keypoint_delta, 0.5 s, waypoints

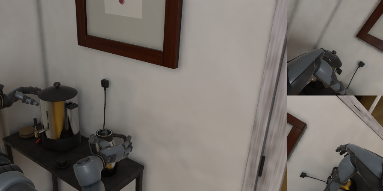R -107 610 1014, -24 0 97, 94 24 23, 96, tips 17 -24 116, 30 115 118, 6 116 120, -19 116 116. L -471 566 1285, 92 31 25, 23 10 -97, 95, tips 17 9 123, 29 -102 124, 6 -103 125, -13 -40 67. Camera 922, 1 39 92, 100 -2 0

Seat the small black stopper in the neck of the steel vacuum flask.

R401583571580527546591484464t500502500i500500500m500500500r500500500 L561560463411608459469593472t500500501i500500500m500500500r500500500
